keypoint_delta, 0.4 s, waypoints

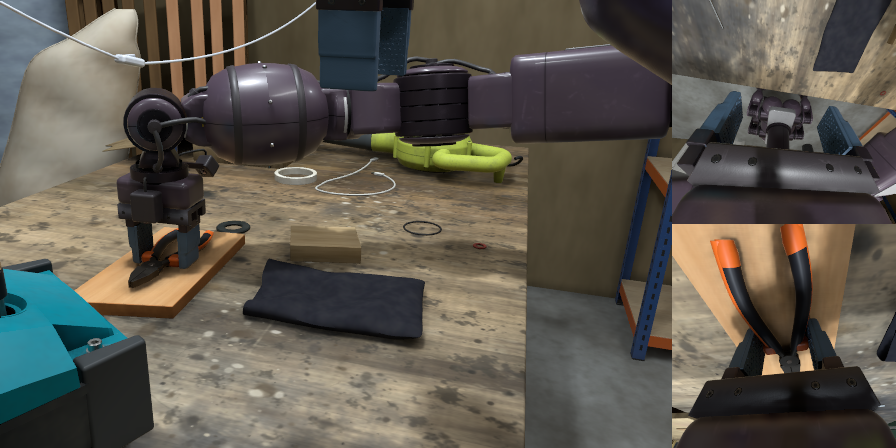R -215 312 720, 0 100 -1, 98 0 -22, 54. L 25 44 461, 0 100 0, 29 0 96, 94. Camera 344, 1 35 94, 100 -2 0

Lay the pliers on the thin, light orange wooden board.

R500500499510501499490501503 L500500500
